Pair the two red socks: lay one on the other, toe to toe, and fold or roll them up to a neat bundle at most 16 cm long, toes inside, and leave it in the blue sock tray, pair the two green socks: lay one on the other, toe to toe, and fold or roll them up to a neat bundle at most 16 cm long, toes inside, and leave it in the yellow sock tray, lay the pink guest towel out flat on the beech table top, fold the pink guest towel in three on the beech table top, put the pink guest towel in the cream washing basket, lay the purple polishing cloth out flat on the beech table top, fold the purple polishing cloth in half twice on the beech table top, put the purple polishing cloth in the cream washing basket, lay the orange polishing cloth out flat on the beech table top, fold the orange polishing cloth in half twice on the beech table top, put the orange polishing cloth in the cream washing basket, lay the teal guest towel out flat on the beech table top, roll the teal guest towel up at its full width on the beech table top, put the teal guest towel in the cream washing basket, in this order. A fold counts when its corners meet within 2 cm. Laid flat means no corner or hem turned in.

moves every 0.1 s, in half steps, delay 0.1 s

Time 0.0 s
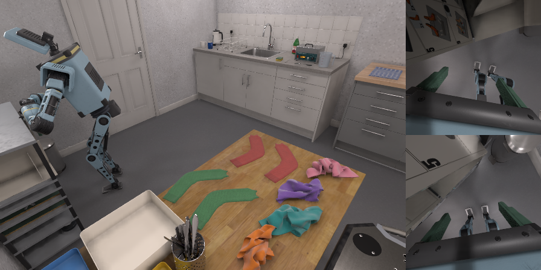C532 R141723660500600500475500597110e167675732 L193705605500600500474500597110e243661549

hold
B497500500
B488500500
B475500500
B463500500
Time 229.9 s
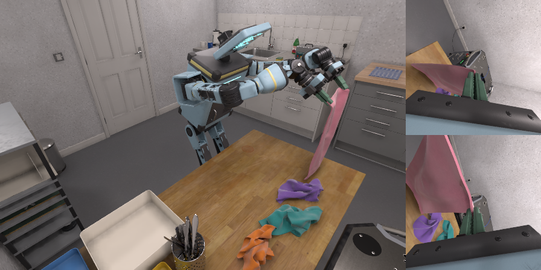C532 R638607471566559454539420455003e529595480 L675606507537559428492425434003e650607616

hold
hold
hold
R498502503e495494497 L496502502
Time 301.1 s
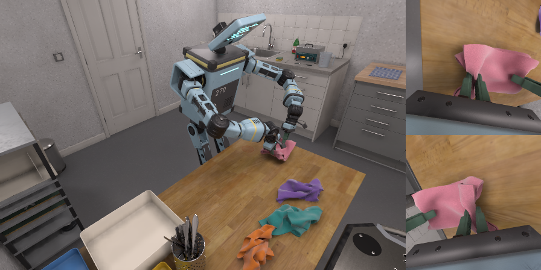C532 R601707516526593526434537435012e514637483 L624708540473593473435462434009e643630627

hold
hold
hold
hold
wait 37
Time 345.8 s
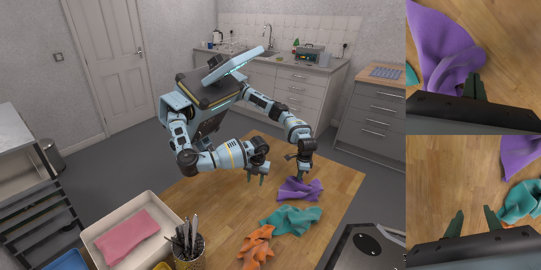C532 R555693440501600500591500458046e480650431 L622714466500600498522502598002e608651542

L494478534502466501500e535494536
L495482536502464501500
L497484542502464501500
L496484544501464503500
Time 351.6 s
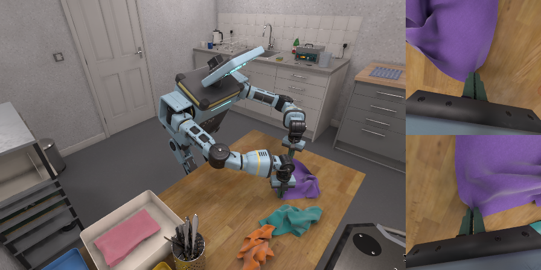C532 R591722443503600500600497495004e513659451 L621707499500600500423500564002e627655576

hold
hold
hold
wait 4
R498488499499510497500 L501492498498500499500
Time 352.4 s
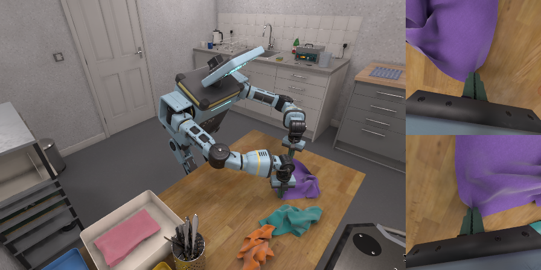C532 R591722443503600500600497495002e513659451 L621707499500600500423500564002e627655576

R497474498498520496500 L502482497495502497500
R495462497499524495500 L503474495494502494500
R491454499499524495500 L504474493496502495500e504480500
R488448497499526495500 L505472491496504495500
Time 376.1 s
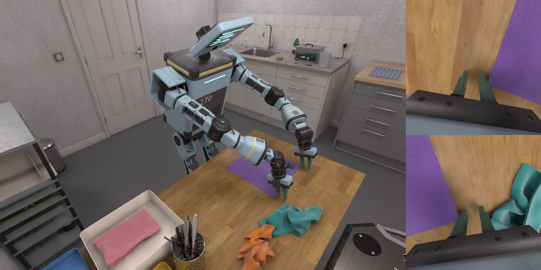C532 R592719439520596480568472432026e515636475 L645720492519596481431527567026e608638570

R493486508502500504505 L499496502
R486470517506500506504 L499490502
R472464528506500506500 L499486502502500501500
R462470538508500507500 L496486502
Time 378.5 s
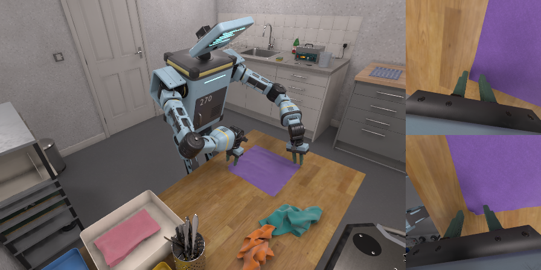C532 R534713504493600507571510430045e482641450 L634716498517597483430524568026e613636579

hold
R500500500500500500497
hold
R500500500
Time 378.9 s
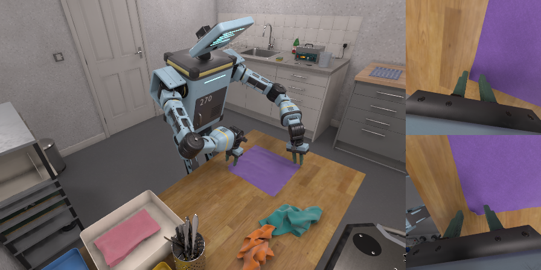C532 R534714504493600507571510430047e482641451 L634716498517597483430524568026e613636579

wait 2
R497518501e503502502 L503514499
R495534501 L504526500
R492534502 L507526500
R489522503 L513514501
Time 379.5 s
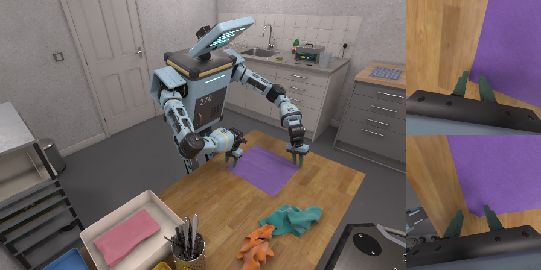C532 R534717504493599507571510430047e482642451 L634719498517597483430524568026e613638578

R479512504 L518506501
R469506505 L522504501
R466502506 L523500500
R466500506 L525502501
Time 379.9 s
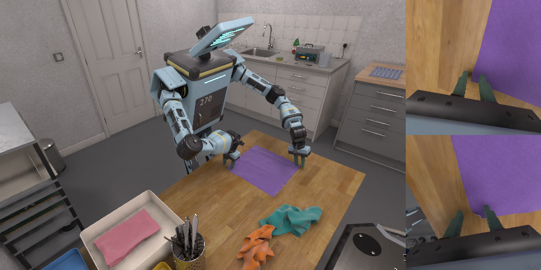C532 R530720505493600507571510430047e479644451 L638721498517597483430524568026e612639577

R468500507 L525502501
R473500507 L522502499
R478502506 L514502499
R485502505 L505504499
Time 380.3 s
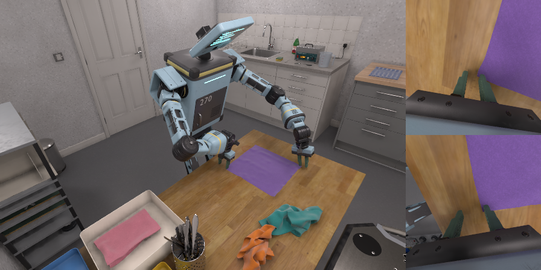C532 R523720506493600507571510430047e475645450 L643721498517597483430524568026e611639575

R492504502
L500500500
R501492498 L500490500
R503478499 L502478501
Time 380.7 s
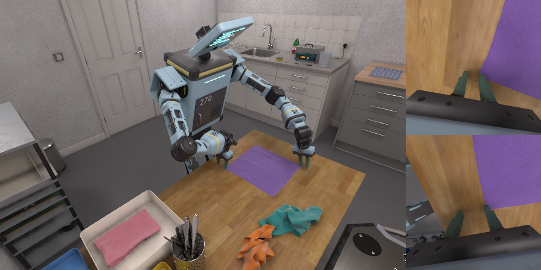C532 R521721507493600507571510430047e474645450 L644721498517597483430524568026e610639574

R505466499 L499466502
R507462500 L498464503
R505474499 L499476502
hold
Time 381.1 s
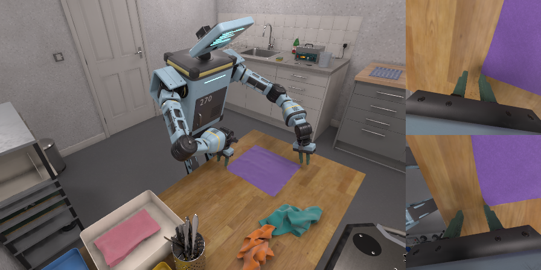C532 R522715507493600507571510430047e474643448 L644715498517597483430524568026e613636577

hold
hold
R519506495 L491504499
R537512492 L480510498
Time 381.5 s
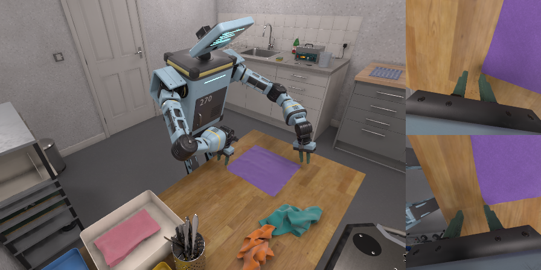C532 R522714506493599507571510430047e474642448 L644714498517597483430524568026e613636578

R535520492 L479518500
R521524496 L484518500
R504524498 L493516500
R493518500 L498516499
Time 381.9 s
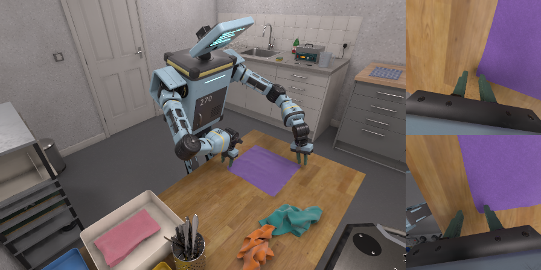C532 R528718505493599507571510430047e478644450 L640717498517597483430524568026e613637578

R483512502 L507516500
R476506505e489498496 L512512500
R476504505 L515506497
R481502505 L515506497
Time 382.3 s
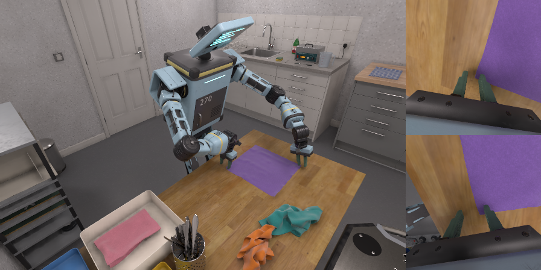C532 R525720505493599507571510430047e476644450 L641720498517597483430524568026e611639576

R483504506 L510506499
R488504505 L505504499
R495504501 L504502498
hold
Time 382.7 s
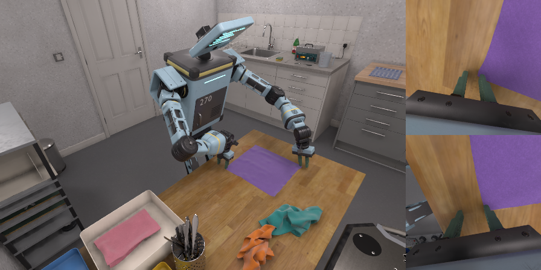C532 R522721506493600507571510430047e474645450 L643721498517597483430524568026e610639575

hold
hold
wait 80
R500492500 L500494500
R501484498 L499484502
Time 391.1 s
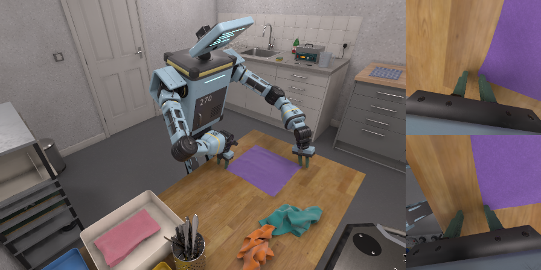C532 R522721507493600507571510430047e474645450 L643721498517597483430524568026e610639574

R509474496 L493472505
R517470494 L482468511
R535470488 L470468520e523480536
R547476479 L463472525
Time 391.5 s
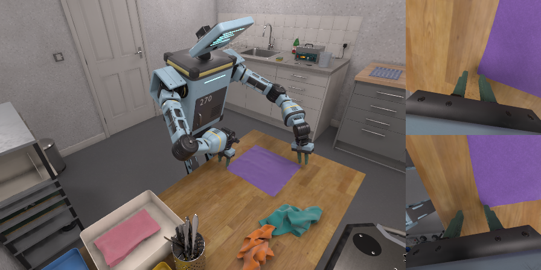C532 R524715505493600507571510430047e475643449 L641715499518597483430524568026e613637578

R532486484 L474482517
L489496507
R501500498
hold
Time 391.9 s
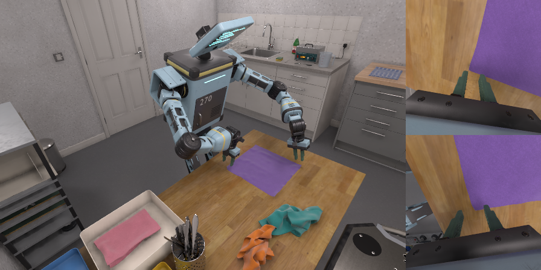C532 R530713503493599507571510430047e478640449 L636712502518597483430524568026e616634584

hold
L498500496 B500501500
L493500492 B500504501
L488500489 B500507501
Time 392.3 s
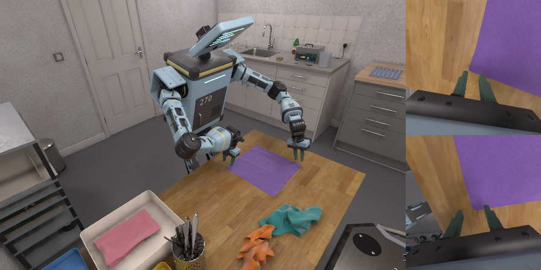C532 R530713503493600507571510430047e478640449 L636712502517597483430524568026e616634584

L486500488 B500509501
L482502483 B500511501
L480502479 B500513502
L477500475500502500500 B500514502
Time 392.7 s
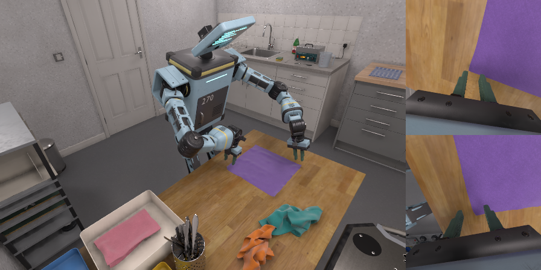C532 R533713506493600507571510430047e481640451 L636712502517597483430524567026e617635584

L477500475 B501515502
L476500474 B501515502
L477500475 B500515502
L478500478 B500514502
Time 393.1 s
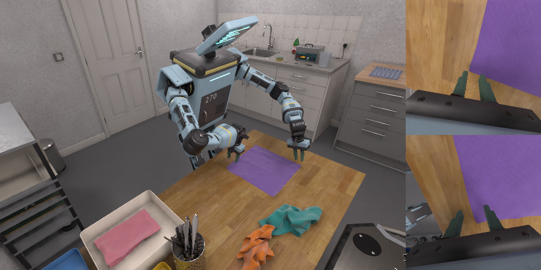C532 R538713510493600507571510431047e487640455 L636712502517597483430524568026e620636584

L478500478500502500500 B500513502
L483500481 B500511502
L486500485 B500509501
L490500490 B500506500
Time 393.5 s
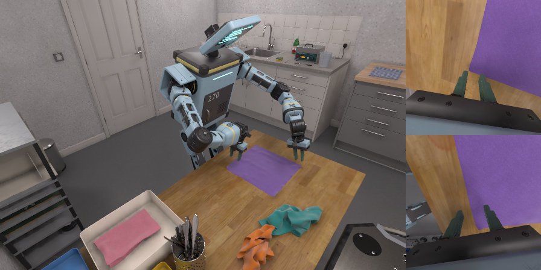C532 R542713515493600507572510431047e491640459 L636712502517597483430524568026e621636585

L492500493 B500504500
hold
hold
hold
R513492485 L498500499503500502505
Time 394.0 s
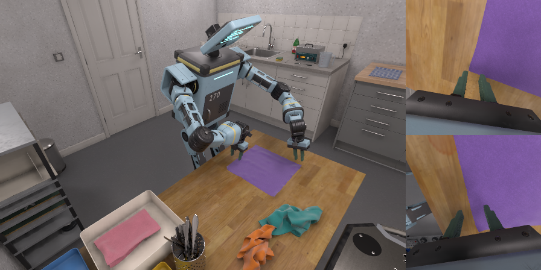C532 R543713516493600507572510431047e493640461 L636712502517597483431524568026e622637585

R526484467498500499500 L498500496504500505500
R535482451 L499500495506500506500
R537486443499500497500 L498502496506500506500
R543488434499502497500 L498500496506500506500
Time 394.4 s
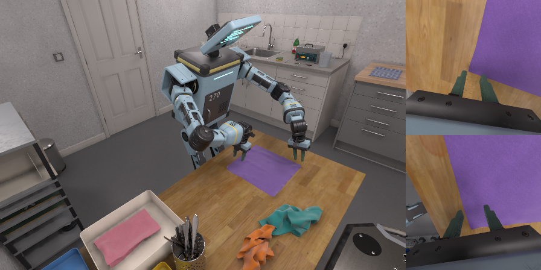C532 R548710509493600506572509431047e493638459 L636712501515598486430520568031e621636583

R545492427498502499500 L499500497506500506504
R550494418497500498500 L498502496506502506500
R550498413 L498506496506500506503
R552502410499500497500e518484501 L498506496506500506500
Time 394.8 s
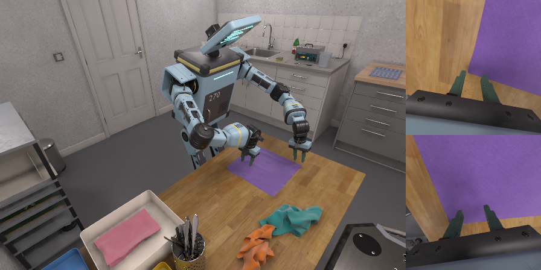C532 R558708494495600505572507431047e494634458 L635713501510599490430514570035e619636579

R552506410 L498506496506500506500
R551506412497502498500 L499506497504500505500
R548508417497502498500 L498508499506500506504
R550508418 L500506500506500506500
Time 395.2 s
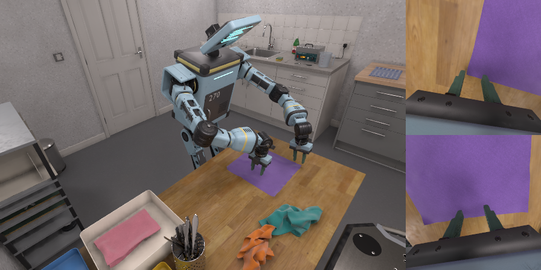C532 R569709475495600504571506430047e499632459 L635714500506600494429508570038e616636575

R548512421498500496500 L498506499506500506503
R544516428 L500506500506500506500
R539518440 L500506500506500506500
R535522451497500498500 L501506503506500506500
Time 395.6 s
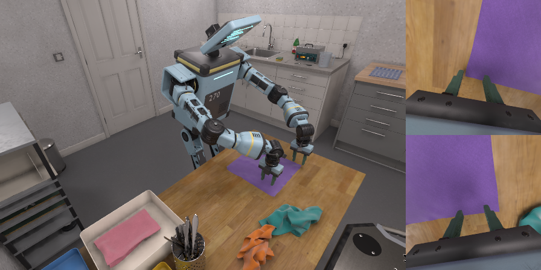C532 R579712458497600503571504430047e508632464 L635715500502600499429502570045e613636571

R529524461 L499504502504500505500
R516518479 L499502502503500502500
R507506495 L498500499502500501505
hold
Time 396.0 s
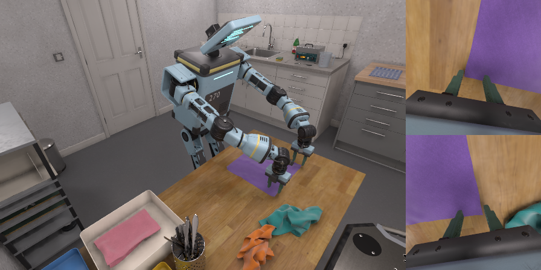C532 R584716450498600503571503430047e518634473 L635716500498600502429497570045e610636567

L500500500500500500497
hold
hold
hold
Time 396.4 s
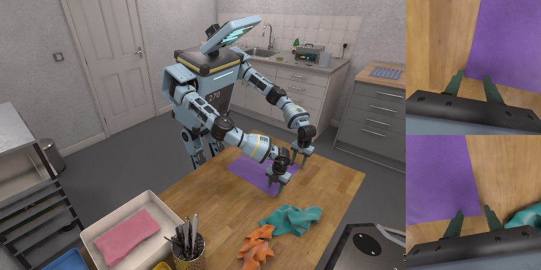C532 R585716450498600502571503430047e519634474 L634716500498600502429497570047e610636567

R501512498 L501512498
R501524498 L502526497
R501530498 L501532494
R502528497498500499493 L505528496500500500493
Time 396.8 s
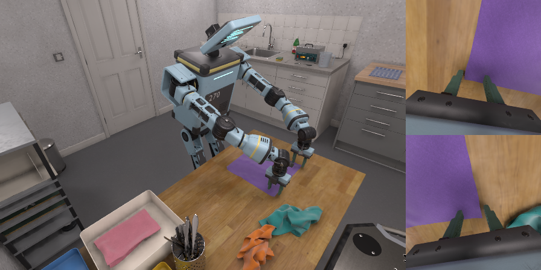C532 R585719449498600502571503430047e520635476 L635720500498600502429497570047e607637565

R500518500 L501516498
R496506502500500500493 L495506504499500497487
R494502503 L496502507
R494502506500500500490 L495502509500500500490
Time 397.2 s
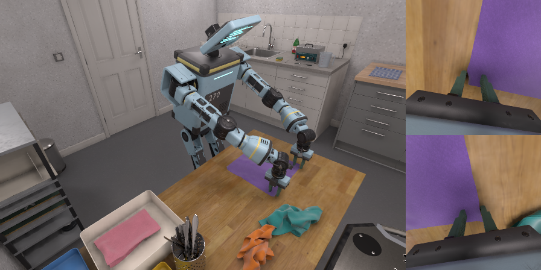C532 R585722449498600502571502430033e522637479 L634723500499600502429498570032e602637561

R492502507500500500490 L495498504500500500490
R492502507500500500493 L494500506500500500493
R492502507 L494500506
R494504506500502500493 L494500506502500501494
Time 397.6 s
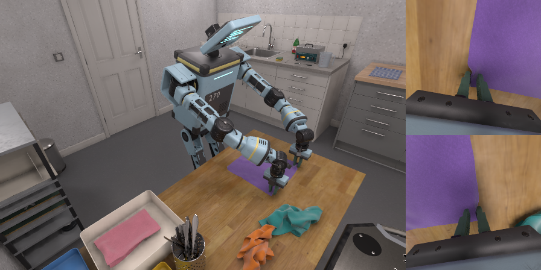C532 R583722451498600501571502430016e519637476 L633723501499600502429498570015e607639566

R494504506 L494500506
R494504506500500500497e491496488 L493502505500500500495
R493504508 L494502506499500502495
R492504507502500501503 L496502507499500502505
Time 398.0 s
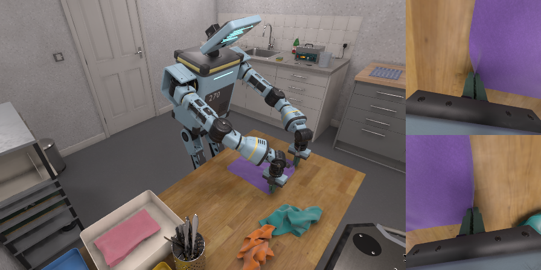C532 R582722452499600501571502429003e516637473 L632723502499600502429497570002e609639568

L498502503500500500500
hold
R499504502500500500500 L500500500
R499504502500500500495 L500500500500500500495
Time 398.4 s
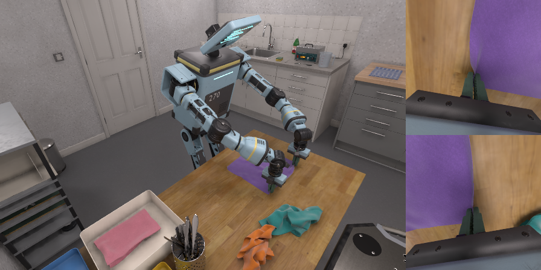C532 R582722453499600502571502429004e515637472 L632723503498600502429497570004e610640570

hold
hold
hold
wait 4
R492490509 L492488507
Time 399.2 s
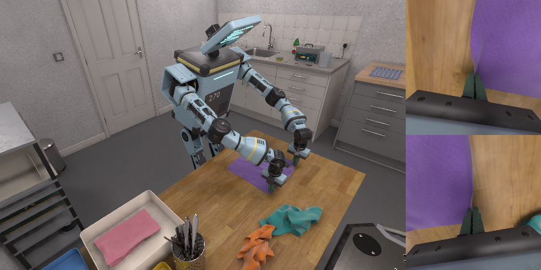C532 R582722453499600502571502429002e515637472 L631723503498600502429497570002e610640570

R485476519 L482474515
R480466523 L480464523
R475462527502500501500 L477462528501500503500e536484542
R471460530 L473460531
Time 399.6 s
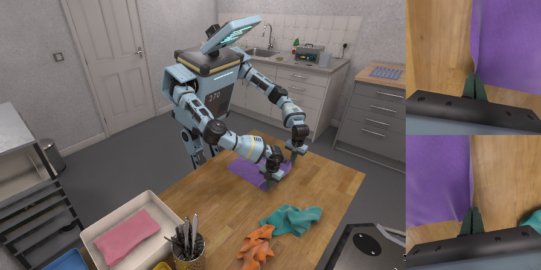C532 R578717457499600501571502429002e509635466 L628717507499600502429498570002e616639577

R470456531 L471456530
R469454533 L468454532502500501500
R469450533502500501500 L468450532
R468448535 L467448534
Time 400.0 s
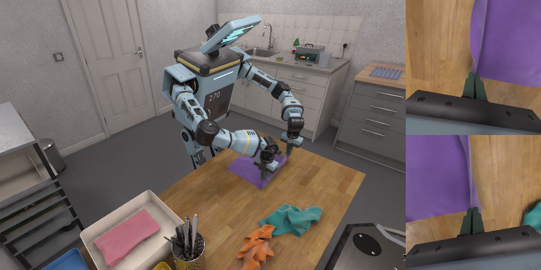C532 R572708463498600502571502429002e500630459 L622709512498600502429497570002e623636586

R466450536502500504500e470472476 L466448536
R464450535 L466450536502500504500
R461454535 L466454536e517480526
R461468535 L464468535
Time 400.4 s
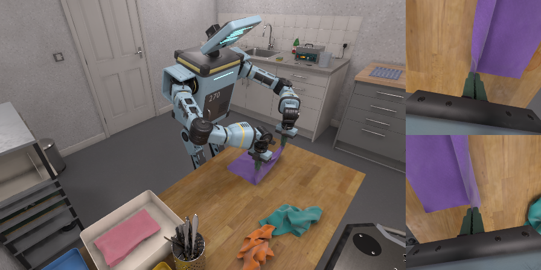C532 R565698470497600503571504430002e493625454 L615698520497600503429496570002e628633594

R462490538502500501500 L462492538
R461518540 L461522540
R464536539 L465536537502500501500
R464546539502500501500 L463544536
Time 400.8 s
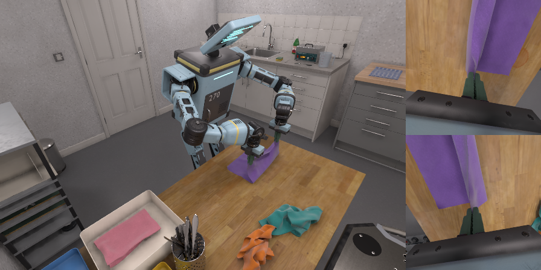C532 R557695478497600503571504430002e487624452 L607695528497600503429495570002e630632600

R466548538 L466546536
R467548537502500501500 L466546536502500501500
R468546535 L468544535
R470542531 L470542531
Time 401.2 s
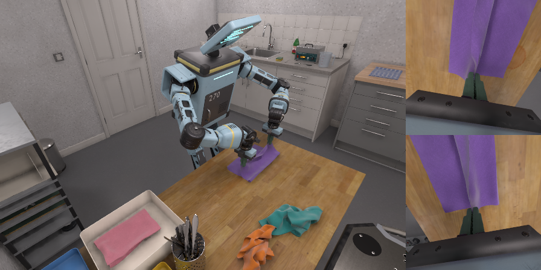C532 R549705486496600504571505430002e484630453 L600705536496600505429494570002e628638604

R471540530e493516505 L472542528
R471538530 L475538527
R475532527502500501500 L478536526501500503500
R475530523 L479532525
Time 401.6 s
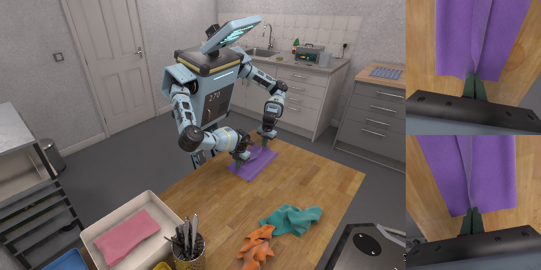C532 R542714494496600504571506430002e482634454 L593714543496600505429494570002e626642608

R480528519 L480526523
R487518511 L486516513
R495506504 L495506504
hold
